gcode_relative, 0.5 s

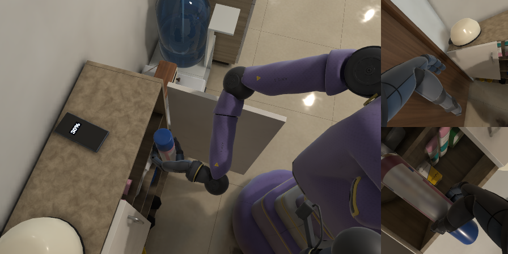R 475 -440 936, -11 -99 -8, 99 -11 -7, 48, tips 17 4 107, 26 67 107, 7 67 107. L 473 -43 1252, 0 0 -100, -100 0 0, 83, tips 17 11 104, 26 -92 107, 7 -92 107. Camera 571 -144 1841, -20 -32 -93, -87 49 2

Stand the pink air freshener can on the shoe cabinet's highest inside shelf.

T1 G91 G1 X-5.3 Y-16.4 Z-31.7 A-3.4 B-2.7 C-3.5 S33.4
T2 G91 G1 X0.0 Y-0.1 Z0.0
